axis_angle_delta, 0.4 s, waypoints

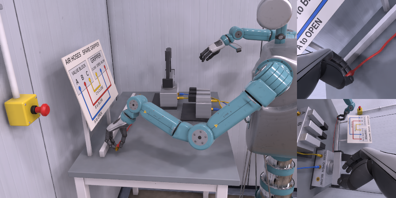R 459 -354 1146, 62 -17 -77, 42 90 14, 26, tips 15 26 124, 21 68 126, 4 67 125. L 627 357 919, -3 4 -100, -95 -30 2, 10, tips 15 -35 123, 21 -60 125, 4 -60 124. Base. Camera 8 1187 1520, 45 -82 -36, -88 -46 -5

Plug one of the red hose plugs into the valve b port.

right position: 0.0 -0.1 -0.1; thumb: 0.0 0.0 0.0; index: 0.0 0.0 0.0; middle: 0.0 0.0 0.0
left position: -4.0 -1.9 8.5; rotation: 0.31 -0.38 -0.87 16.2; gripper: 0.0; thumb: 0.2 -1.2 -0.4; index: 0.0 0.8 -0.3; middle: 0.0 0.3 -0.1
base: 0.0 0.0 0.0
